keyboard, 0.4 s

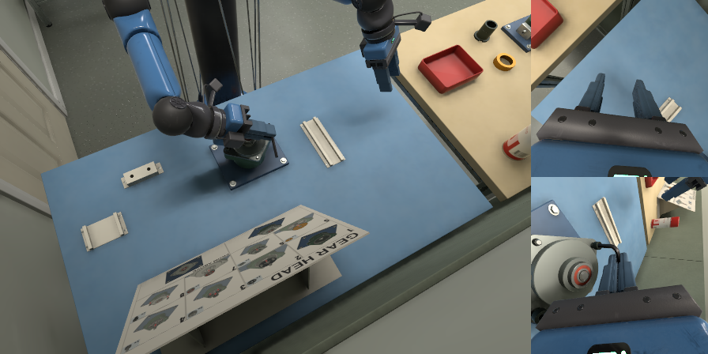R 28 637 392, 85 50 16, 49 -87 9, 5. L 329 618 541, 47 85 -25, -48 0 -88, 47. Base. Camera 763, 3 92 40, 100 -3 0

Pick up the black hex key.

R> f2 x5
